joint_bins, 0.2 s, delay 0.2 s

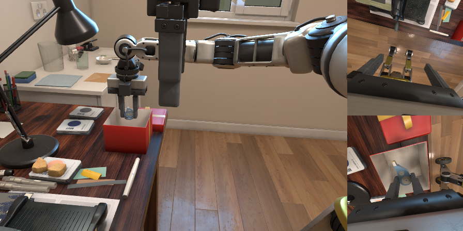R joints 63 55 -59 70 -107 93 -80, 505 -423 112, 0 0 -100, -100 -1 0, 30. L joints 119 13 -84 96 -60 98 -94, 341 -10 372, 0 0 -100, 0 -100 0, 110. Torso joints 380. Camera 322 288 467, 5 -90 -44, -100 -8 4

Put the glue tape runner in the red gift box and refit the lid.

120 122 125 118 126 114 124 1 128 128 128 128 128 128 128 255 128
